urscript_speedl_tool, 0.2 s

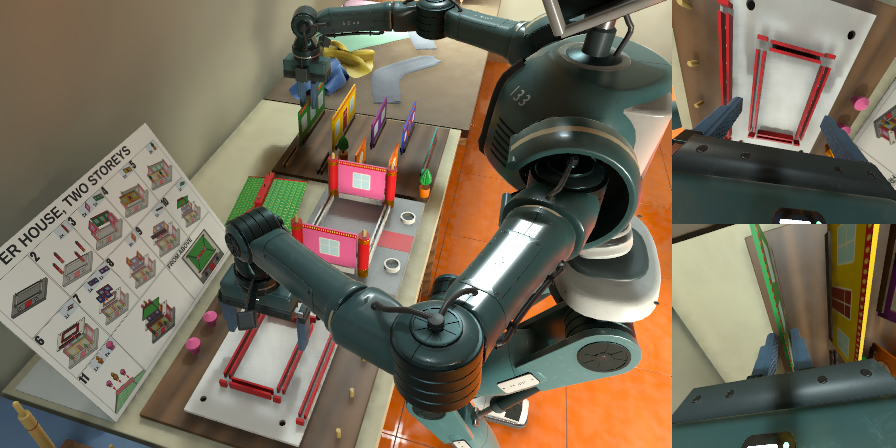R -73 660 1247, 0 100 0, 95 0 -30, 19. L -110 677 521, 0 100 0, -95 0 31, 110. Base. Camera 749, 0 65 76, 100 0 0

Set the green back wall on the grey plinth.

speedl(in_tool([0.001, 0.000, 0.002, 0.00, 0.00, 0.00]), a=5) # right
rq_move(254) # right
speedl(in_tool([0.000, 0.000, 0.000, 0.00, 0.00, 0.00]), a=5) # left
rq_move(1) # left
set_base([0.000, 0.000, 0.00])
